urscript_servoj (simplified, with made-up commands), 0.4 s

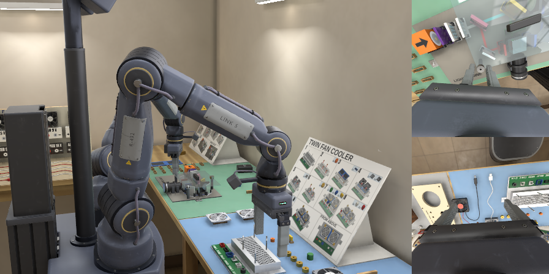R joints -14 6 -35 108 -18 61 -13, 360 -369 161, 0 0 -100, 0 100 0, 110. L joints 21 30 -35 86 5 53 104, 367 559 64, 0 0 -100, -39 -92 0, 27. Torso joints 469. Base. Camera -62 -1230 605, 29 93 -21, 95 -30 0
right: servoj([-0.2377, 0.1014, -0.6031, 1.8910, -0.3106, 1.0612, -0.2215])
right: rq_move(0)
left: servoj([0.3708, 0.5149, -0.6196, 1.5017, 0.0943, 0.9337, 1.8134])
left: rq_move(193)
set_torso([0.469])
set_base([0.000, 0.000, 0.0000])

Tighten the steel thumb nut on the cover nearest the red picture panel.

left: servoj([0.3120, 0.5380, -0.7153, 1.5015, 0.1668, 0.9397, 2.2877])
left: rq_move(255)
